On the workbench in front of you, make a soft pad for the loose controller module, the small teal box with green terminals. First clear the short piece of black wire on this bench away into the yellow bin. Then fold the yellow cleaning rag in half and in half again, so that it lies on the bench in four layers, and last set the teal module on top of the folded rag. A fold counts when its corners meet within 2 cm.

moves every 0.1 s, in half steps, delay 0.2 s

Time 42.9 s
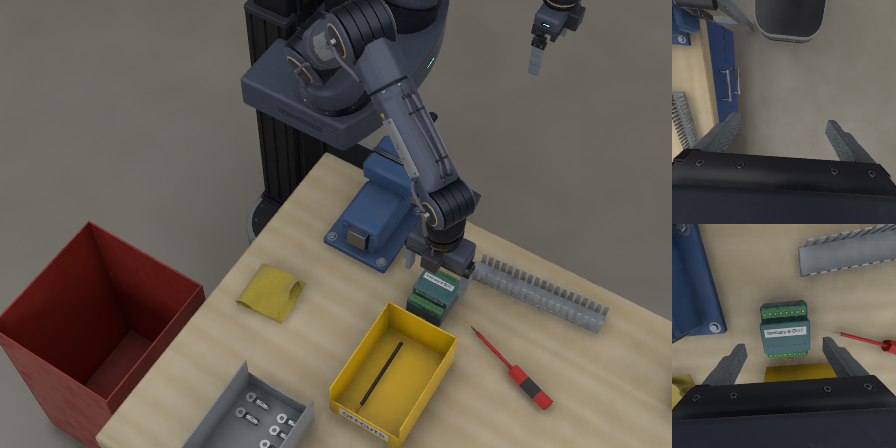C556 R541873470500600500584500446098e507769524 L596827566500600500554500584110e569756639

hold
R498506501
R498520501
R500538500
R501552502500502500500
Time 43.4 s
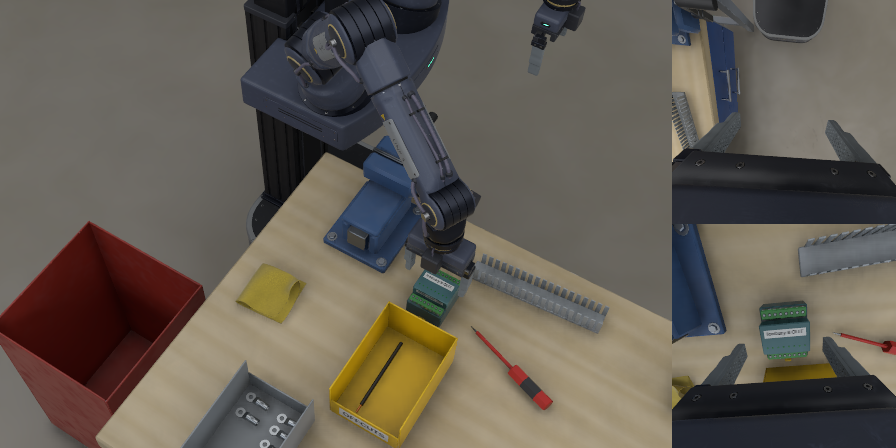C556 R541873469500600500584500446098e507769524 L596827566500600500554500584110e569756639

R501552502
R500544500
R498530501
R500520503
R500510503
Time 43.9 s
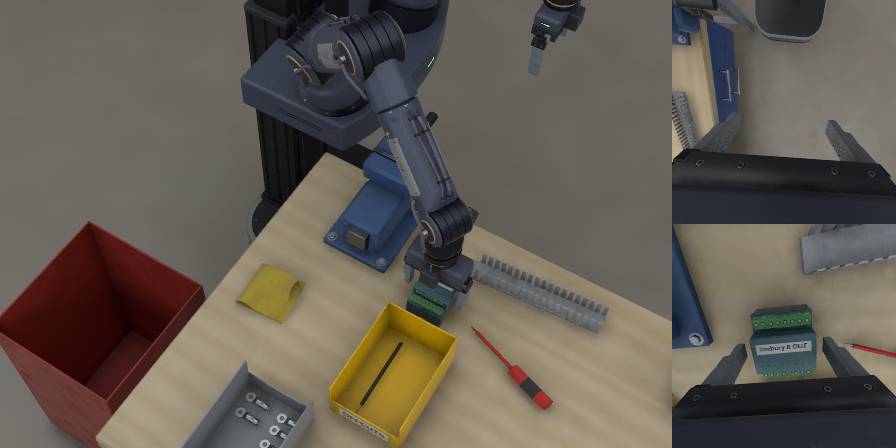C556 R541886469500600500584500445098e511775519 L596827566500600500554500584110e569756639

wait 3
R500496503500500500460
R500496503500500500460
R500498503500500500460
hold
hold
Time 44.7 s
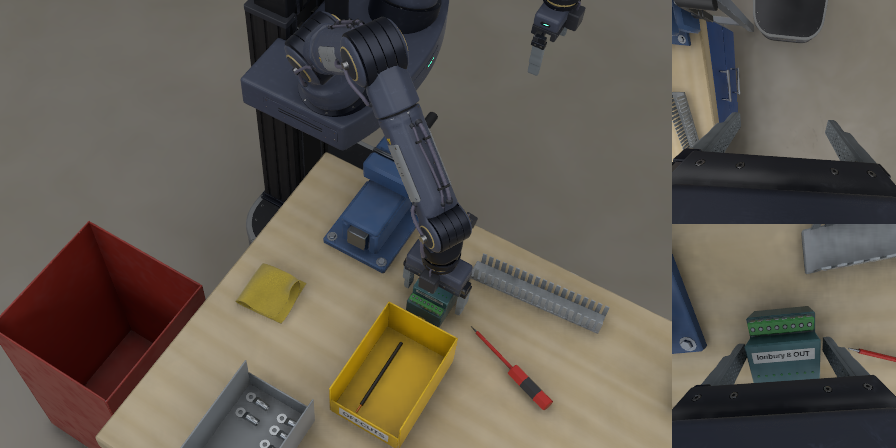C556 R541889469500600500584500445098e512776518 L596827566500600500554500584110e569756639

R498498501500500500460
R498498501500500500490
R500498503500500500490
R500490503500500500490e493498500
R500476503e489492506
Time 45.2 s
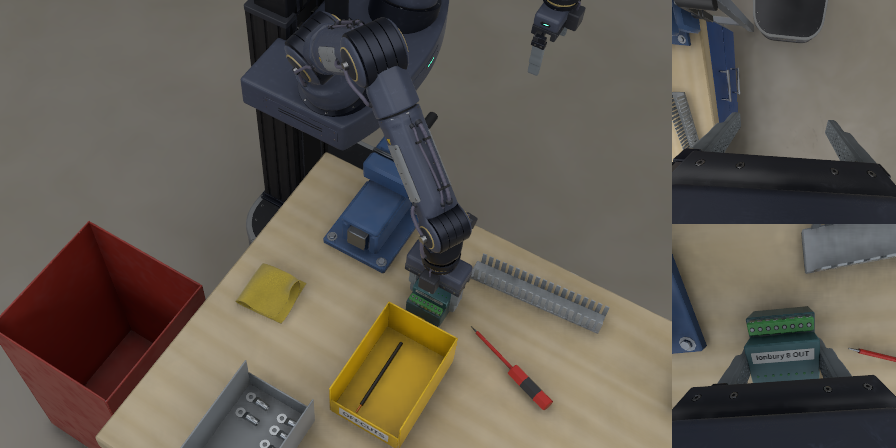C556 R541889469500600500584500445072e512777518 L596827566500600500554500584110e569756639

R498452501e484480515
R500424503
R500404503
R500402503
R501414502
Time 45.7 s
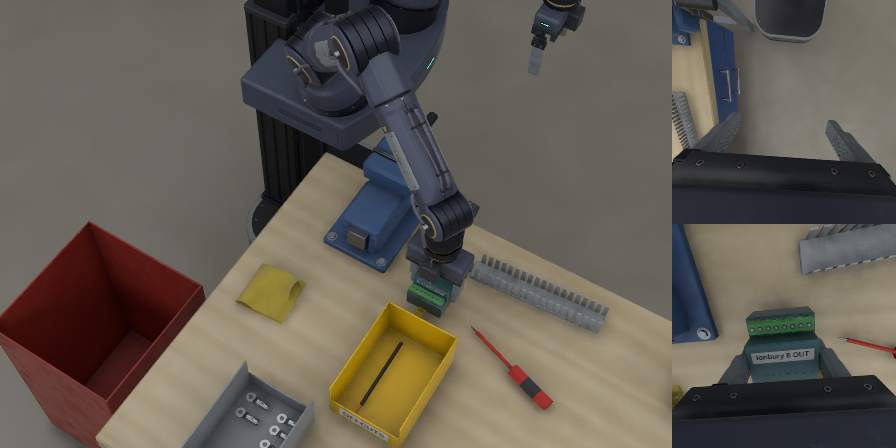C556 R541878469500600500584500445072e508773521 L596827566500600500554500584110e569756639

R501438502
R500466503
hold
hold
R500496503
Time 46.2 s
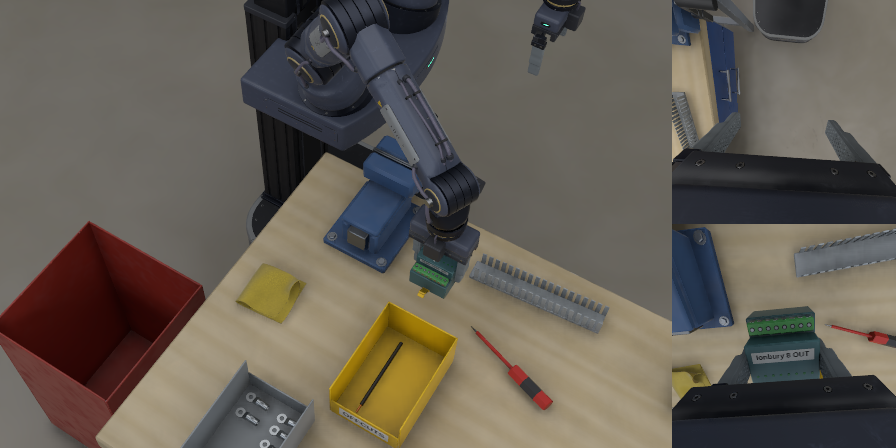C556 R542862469500600500584500445072e504766527 L596827566500600500554500584110e569756639

hold
R490496503
R475498504
R448498504498498501500
R419496506498494501500
R398494507500494500500
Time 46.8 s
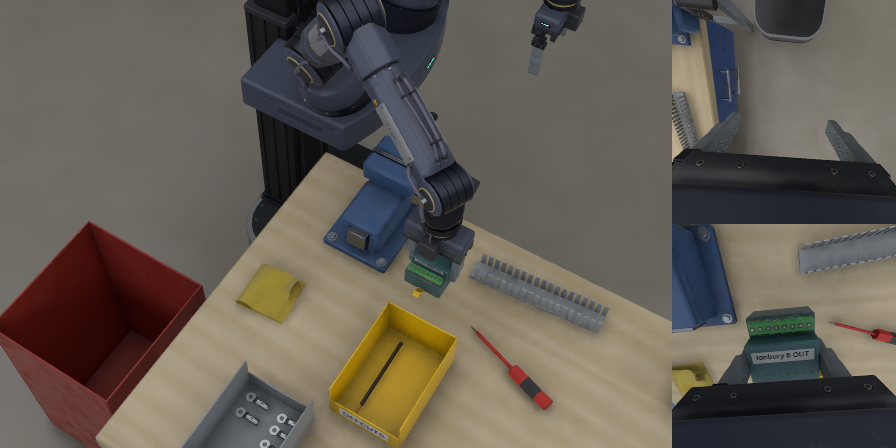C556 R538862469500600500584500446072e502766528 L596827566500600500554500584110e569756639

R389496509502494499500
R389496509500494500500
R386496508500494500500
R386496508500494500500
R386496508500494500500
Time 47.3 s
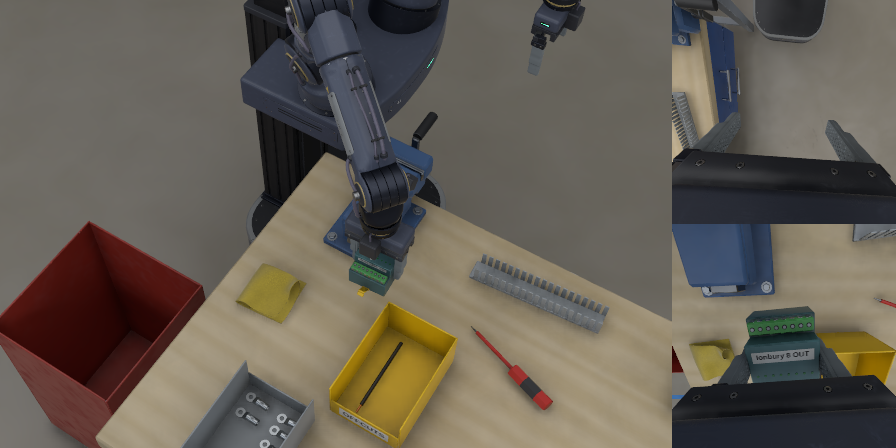C556 R511862470500600500587500450072e490761532 L596827566500600500554500584110e569756639

R386502508498494501500
R390510507498496501500
R393522508
R395532507
R409544506
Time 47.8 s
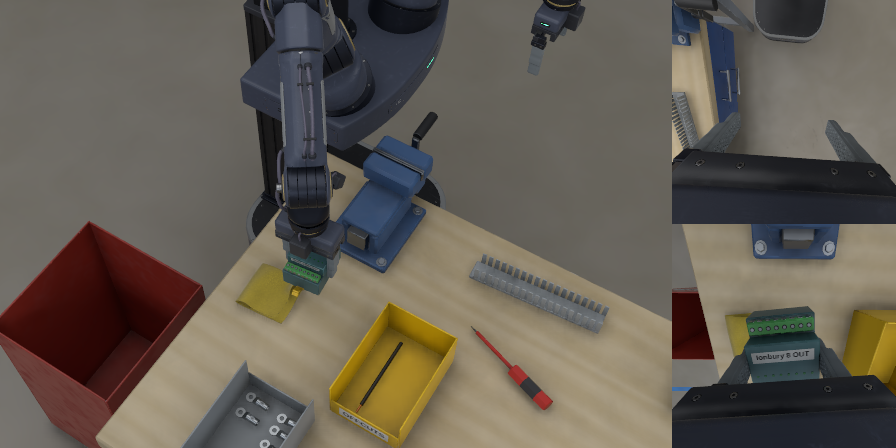C556 R482864472500600500589500455072e481759536 L596827566500600500554500584110e569756639

R429552506
R456552505
R482546506500498500500
R499536506
R506526505
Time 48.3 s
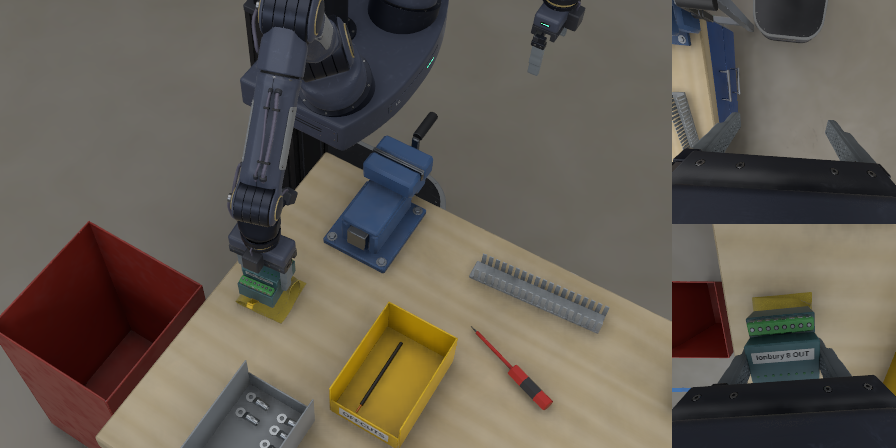C556 R464877472500600500589500455072e479764529 L596827566500600500554500584110e569756639

R508522507
R509520508
R509518508
R508516507
R505512506
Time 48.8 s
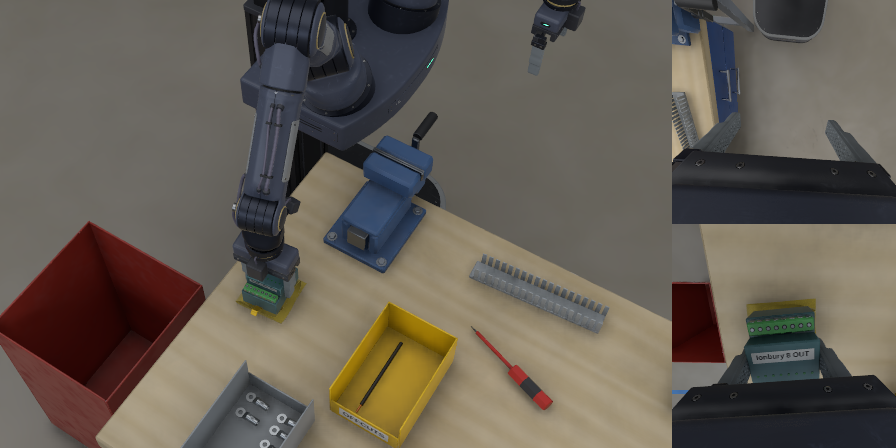C556 R465884474500600500589500455072e480767525 L596827566500600500554500584110e569756639

hold
hold
hold
R501500502500502500520
hold
R501500504
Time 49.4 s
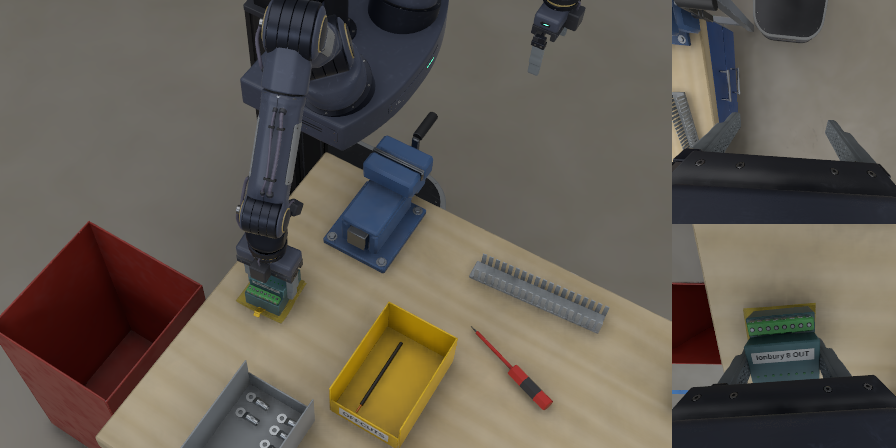C556 R466886474500600500590500455072e480768523 L596827566500600500554500584110e569756639

hold
R498496501
R498482501
R500464503
R501434504
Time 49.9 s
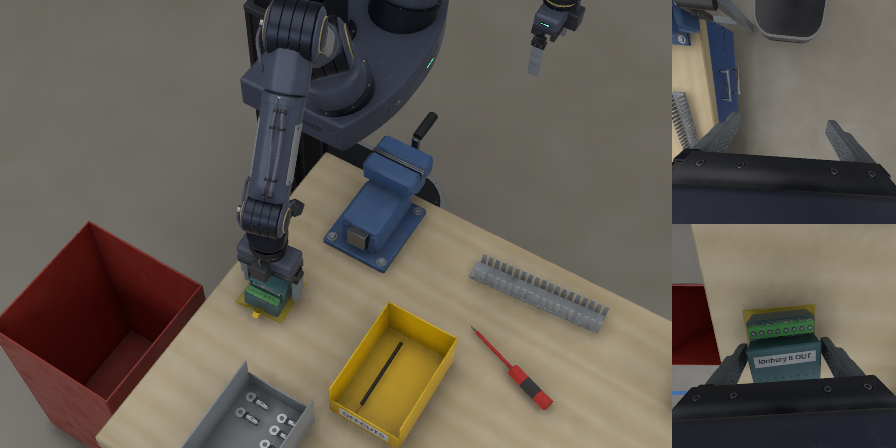C556 R466887474500600500589500455092e480768523 L596827566500600500554500584110e569756639

R501410504
R503394518
R504396532
R507400540
R508408541
